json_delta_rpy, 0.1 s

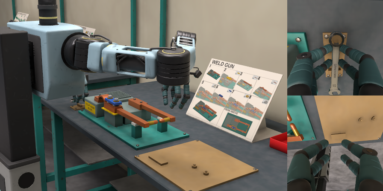R 374 -288 197, -17 4 -98, -20 -98 0, 25, tips 19 -21 131, 19 21 132, -19 20 131, -19 -20 131. L 410 439 36, 4 7 -100, 9 99 7, 11, tips 18 15 130, 19 -12 130, -19 -13 130, -19 14 131. Base. Camera -562 -1276 611, 60 75 -27, 78 -63 1

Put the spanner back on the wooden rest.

{"left": {"grip": 0.00}}
